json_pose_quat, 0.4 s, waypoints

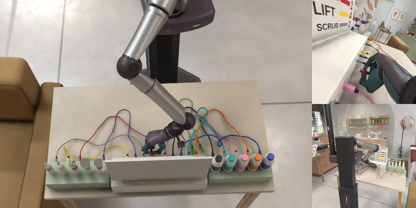R 536 -195 828, 31 -29 -90, -21 -95 23, 0, tips 18 36 106, 19 56 108, 6 45 63, -10 42 56, -22 41 51. Base. Camera 1149 -285 2581, -44 8 -90, 22 98 -1
{"arm": {"position": [0.536, -0.195, 0.828], "rotation": [0.133, 0.972, -0.087, 0.173], "gripper": 0.000, "thumb": [0.018, 0.036, 0.106], "index": [0.019, 0.056, 0.108], "middle": [0.006, 0.045, 0.063], "ring": [-0.010, 0.042, 0.056], "little": [-0.022, 0.041, 0.051]}, "base": [0.000, 0.000, 0.000]}

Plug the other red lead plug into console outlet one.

{"arm": {"position": [0.549, -0.198, 0.829], "rotation": [0.131, 0.975, -0.095, 0.153], "thumb": [0.020, 0.053, 0.096], "index": [0.022, 0.040, 0.097], "ring": [-0.011, 0.042, 0.056], "little": [-0.021, 0.041, 0.051]}}
